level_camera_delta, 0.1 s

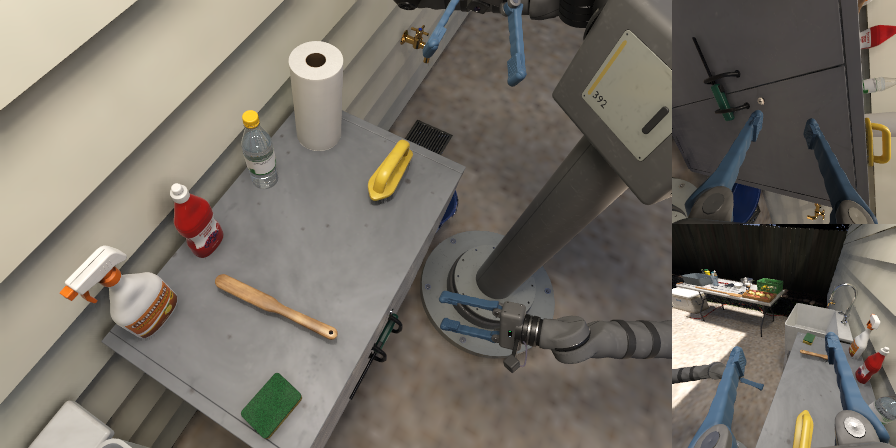R 209 466 518, -24 29 -93, -96 -23 17, 124. L 262 986 292, -86 37 34, -15 -84 53, 66. Camera 1767, 1 89 46, 100 -1 0

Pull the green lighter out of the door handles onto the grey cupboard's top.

L505571506515490502490
